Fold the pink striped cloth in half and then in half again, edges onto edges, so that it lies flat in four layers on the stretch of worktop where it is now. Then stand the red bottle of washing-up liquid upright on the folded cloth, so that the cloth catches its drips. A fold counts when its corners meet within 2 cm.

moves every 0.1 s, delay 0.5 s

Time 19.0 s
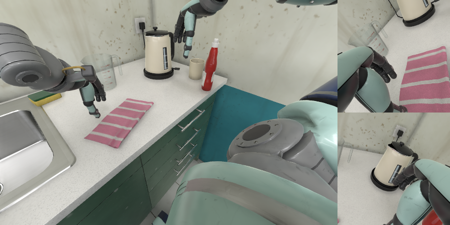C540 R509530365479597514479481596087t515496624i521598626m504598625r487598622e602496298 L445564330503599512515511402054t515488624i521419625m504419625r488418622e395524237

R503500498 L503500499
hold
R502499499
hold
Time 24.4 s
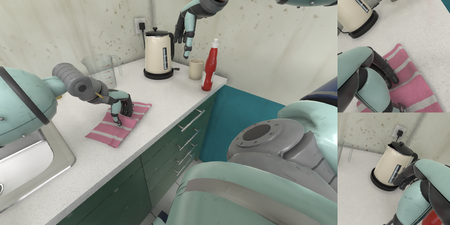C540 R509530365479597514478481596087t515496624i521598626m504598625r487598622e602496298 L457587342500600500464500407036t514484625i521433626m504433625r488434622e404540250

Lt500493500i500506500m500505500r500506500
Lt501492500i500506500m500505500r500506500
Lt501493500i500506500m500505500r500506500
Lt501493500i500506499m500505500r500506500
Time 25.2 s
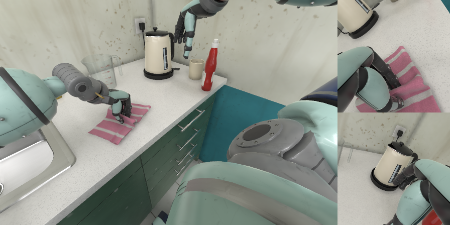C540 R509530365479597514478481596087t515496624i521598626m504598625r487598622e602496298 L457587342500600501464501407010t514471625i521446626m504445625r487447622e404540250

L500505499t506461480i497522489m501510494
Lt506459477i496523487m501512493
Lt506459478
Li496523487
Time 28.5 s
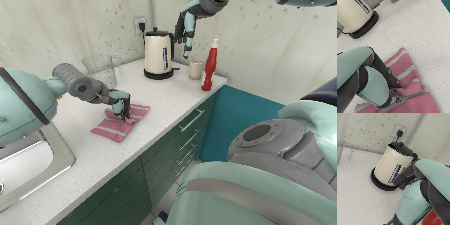C540 R509530365479597514478481596087t515496624i521598626m504598625r487598622e602496298 L457587342500600501464501407000t514463624i522452625m506451625r487453622e404540250

L508459515505500498500e515477507
L511471523505500498500e521488513
L512483528505500499500e525501518
L507498516505500498500
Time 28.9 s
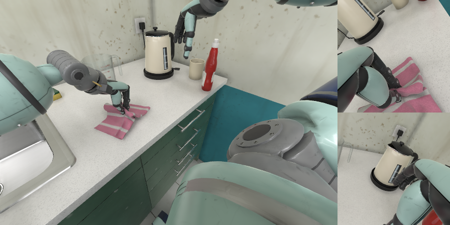C540 R509530365480597514478481596087t515496624i521598626m504598625r487598622e603496297 L459578344502600504464504407000t513463624i522452625m505451625r487453622e405537250

L501507498506500498500
L493512481506499498500
L490512470506500498500
L489513467505500498500
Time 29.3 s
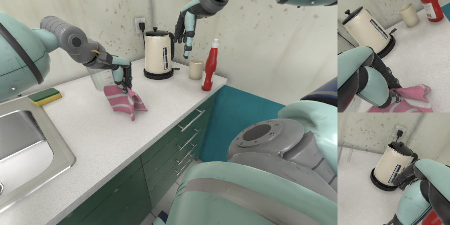C540 R509530365479597514478481596087t515496624i521598626m504598625r487598622e603496298 L462562354504599511464512407000t513463624i522452625m503451625r488453622e412525253

L490514468504500498500e471521477
L491516470503500499500
L492517472502500499500
L492518474502500499500
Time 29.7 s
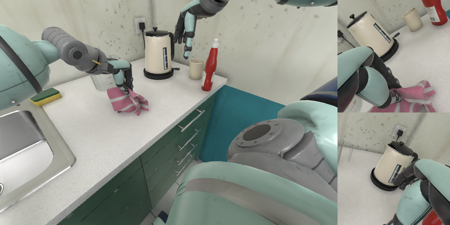C540 R509530365479597514478481596087t515496624i521598626m504598625r487598622e603496298 L461566352507598519465520409000t513463624i522452625m503451625r487453622e409527252

L493520476502500499500
L493521477502500499500
L493520478502500499500
L495518481502500499500
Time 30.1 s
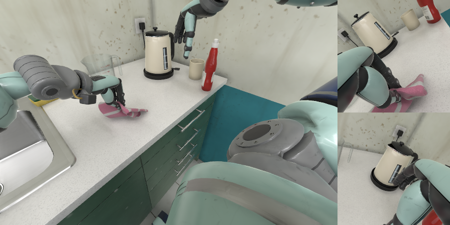C540 R509530365479597514478481596087t515496624i521598626m504598625r487598622e603496298 L457572339510596526466527410000t513463624i522452625m503451625r488453622e396532240

L496516483
L498509490500501500500
L501503496
hold
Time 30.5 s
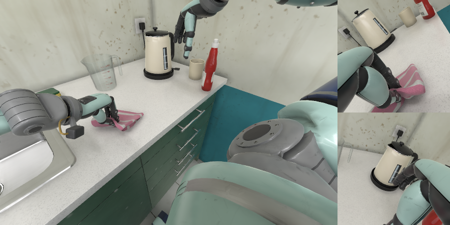C540 R509530365479597514478481596087t515496624i521598626m504598625r487598622e603496298 L453581329511595529466532411000t513463624i522452625m503451625r488453622e388540231

hold
hold
hold
R507500501500504501500 Lt507463481i497520489m502510494r500498500
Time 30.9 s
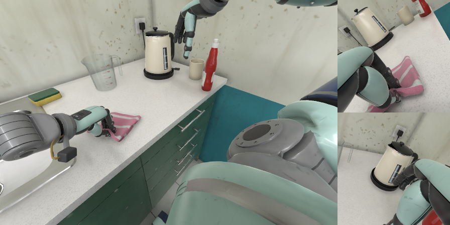C540 R509530365479597514478481596087t515496624i521598626m504598625r487598622e603496298 L451586324512594531466533412000t513463624i522452625m503451626r488453622e384547225

R512500503501509503500 L501500498t504484493i499501498m501493499r499485502
R516500505501513505500e495498507 L501499497t502513500i500475502m499478501r498473502
R519501506501516506500e497504512 L501498497499500501500t501529501i500465502m499467501r500468500
R520502507501517506500e496500509 L501497496497500502500t502535501i499471499m498473500r501478498
R521502507501517506500e493493505 L500497494495500502500t500525500i499483498r502488498e501485502
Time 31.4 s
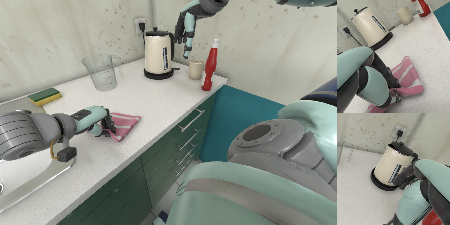C540 R509530365479597514479481596087t515496624i521598626m504598625r487598622e603496298 L451586324512594531466533412000t513463624i522452625m503451626r488453622e384547225

R521502507502518505500e493494507 L499499492493500502500t500519499i500495499m499495499r501495499
R520502507502518505500e495502516 L498499490492500503500t500514499i500498500
R520502507501517506500e495503517 L497499488491500504500t500509499
R520501508501517506500 L497499486491500504500t500503500
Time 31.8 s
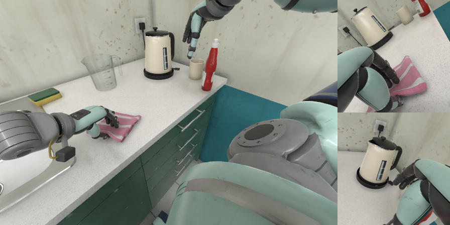C540 R515531368475595520501479598087t515496624i521598626m504598625r487598622e605498296 L450585324512595530466532412035t515475624i522424627m505424627r486423623e384546225

R521501507501518506500 L497499485491500504500t500495501
R520502506501518506500 L496497484492500503500t500492501
R519502507502517506500 L494486484495500502500
R519502507502517506500 L490474484
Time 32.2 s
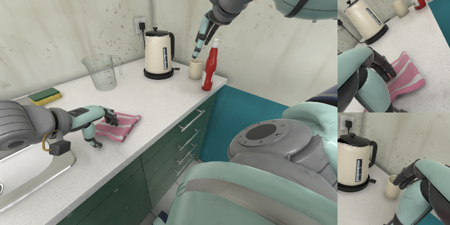C540 R524532372473592529529479593087t515496624i521598626m504598625r487598622e606499294 L449584320507598519465521409067t515497624i521415626m504415625r488415622e384538225

R520501507501517506500 L483467481502500500500
R520501506501517506500e490498521 L475467476504500499500e486494463
R519501506501518506500e492505527 L467472470505500498500e484501453
R519502507501518506500e491503525 L463477468507500497500e484511446
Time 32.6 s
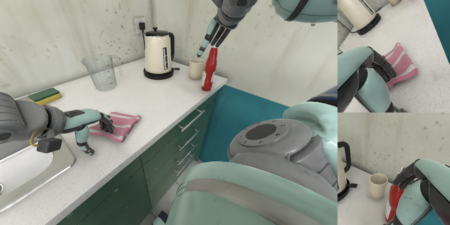C540 R532533376473589538555482582087t515496624i521598626m504598625r487598622e606498293 L446584313503600507464508407063t515493624i521415625m504415625r488415622e384532224

R519502508501517506500 L462482468508500497500e487517445
R519501507501517505500 L463484469507500497500e492517450
R519501506502517505500 L472488475506500498500e496514461
R518502507502516506500 L481491482504500499500
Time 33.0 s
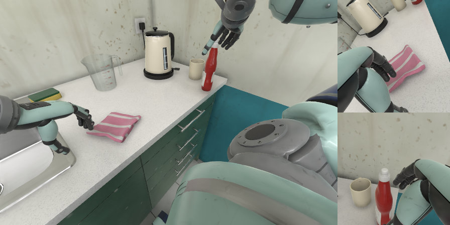C540 R540534379476585546576487564087t515496624i521598626m504598625r487598622e605498294 L437570304503599511465511407061t515491624i521415625m504415625r488415622e380527212

R515502507501513505500 L491494491502500499500
R512502504500510503500
R507500501500505501500
hold
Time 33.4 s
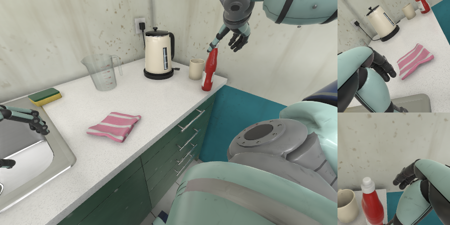C540 R548535383481583553591494541087t515496624i521598626m504598625r487598622e605498298 L420562291508597522465523409061t515491624i521415625m504415625r488415622e375530187

hold
hold
hold
L501500500
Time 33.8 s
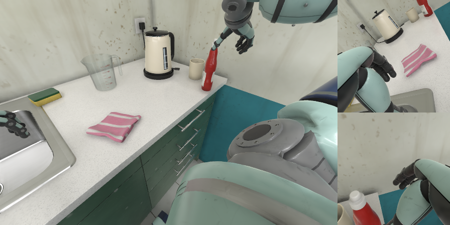C540 R554536386486581557597500524087t515496624i521598626m504598625r487598622e603498299 L416560288509596525466527410061t515491624i521415625m504415625r488415622e375532178

hold
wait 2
R497508505500504500500t500497500i500504500m500504500r500504500
R492517512500508500500
R489524517500509501500t500497500i500502500
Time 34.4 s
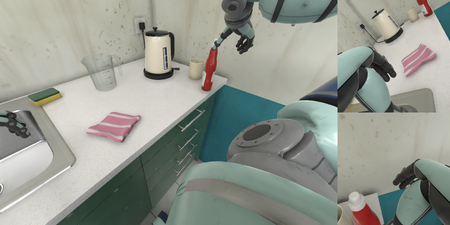C540 R554536386486581557597500524087t515496624i521598626m504598625r487598622e603498300 L416561288509596525466526410061t515491624i521415625m504415625r488415622e375532178

R490528519500509501500
R493527518501507500500
R497524516501504500500
R499522515
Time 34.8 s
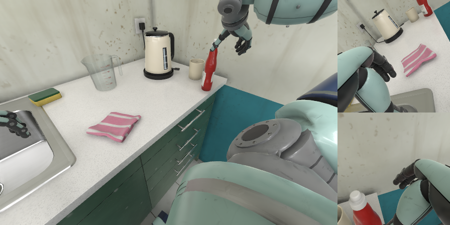C540 R552538388489581558598500520091t515494624i521601626m504600625r487600622e602498302 L416561288509596525466526410061t515491624i521415625m504415625r488415622e374532179

R500522515
R501519513e485511522 L501499500
R501515511500500500500e486509520
R501508505
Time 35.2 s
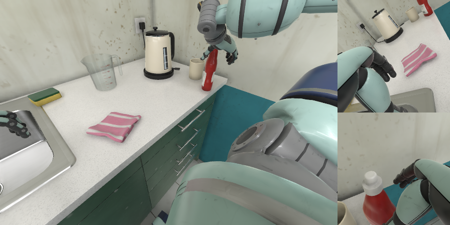C540 R548550396496581559600500508094t515492624i521601626m504601625r487602622e595500316 L416561288509597525466526410061t515491624i521415625m504415625r488415622e375532178

hold
R502499498
hold
hold
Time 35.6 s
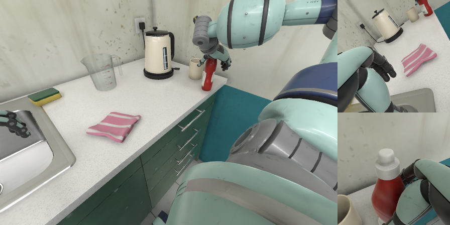C540 R548559403496581559600500507094t515492624i521601626m504601625r487602622e592505323 L416561288509596525466526410061t515491624i521415625m504415625r488415622e375532178

hold
hold
hold
hold
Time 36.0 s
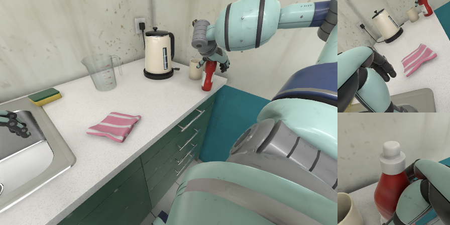C540 R547561404496581559600500507094t515492624i521601626m504601625r487602622e591506325 L416561288509596525466526410061t515491624i521415625m504415625r488415622e375532179

Rt500503500i500497500m500496500r500497500
Rt500507500i500494500m500493500r500493500
Rt500509500i500491500m500490500r500490500
Rt500510500i500490500m500489500r500490500
Rt500510500i500490500m500489500r500490500
Rt500511500i500490500m500489500r500489500
Rt500511500i500490500m500489500r500489500
Rt500510500i500490500m500489500r500489500
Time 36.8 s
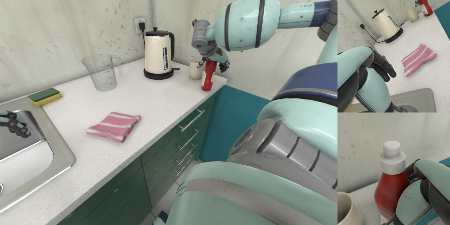C540 R547561404496581559600500507087t515496625i521597626m504598625r487599622e591506325 L416561288509596525466526410061t515491624i521415625m504415625r488415622e375532179

Rt500510500i500490500m500490500r500489500
Rt500505500i500499500m500499500r500495500
Rt501514498i500493499m500497499r500498500
Rt502529492i500484496m500493497
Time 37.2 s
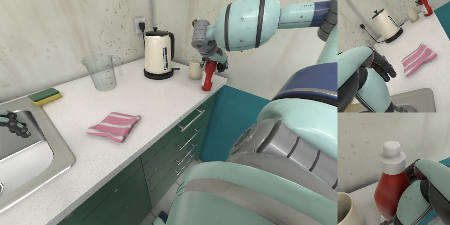C540 R547561404496581559600500507061t515508625i521585626m504584625r487585622e591506325 L416561288509596525466526410061t515491624i521415625m504415625r488415622e375532179

Rt503539487i500476494m500487496
Rt503537488
R502498498t504539487i499473493m501484496r501493498
hold
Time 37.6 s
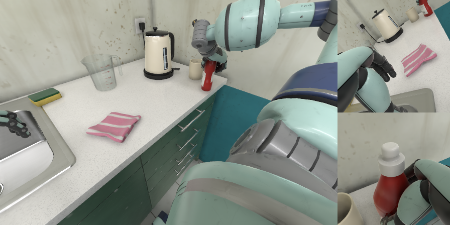C540 R547561404496581559600500507047t515515625i521577626m504576626r487572622e591506325 L416561288509596525466526410061t515491624i521415625m504415625r488415622e375532179

hold
hold
hold
Rt503538487i499475494r500496499
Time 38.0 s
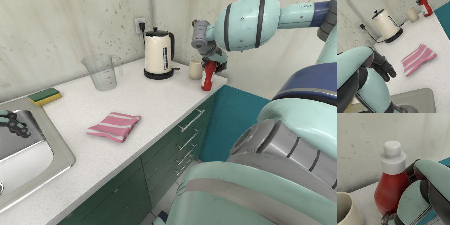C540 R547561404496581558600500507043t515518624i522577626m504577625r487573622e591506325 L416561288509596525466526410061t515491624i521415625m504415625r488415622e375532179

hold
Rt503537488i499476494m500486496
R502497498t503536488
Rt503536489i499477494
Rt503535489
hold
R500492497
R498481496
R494475493501497500500
R487476488501492500500
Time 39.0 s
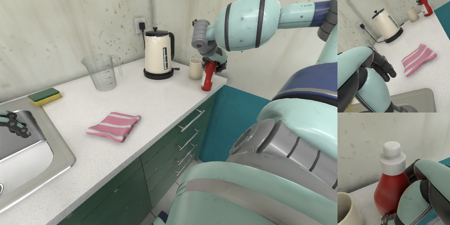C540 R547561404496581558600500507043t515518624i521577626m504576625r487571621e591506325 L416561288509597525466526410061t515491624i521415625m504415625r488415622e375532178

R480482485500488500500
R475490484500485500500
R473495484500483500500e492499506
R473496484500482500500e492500507
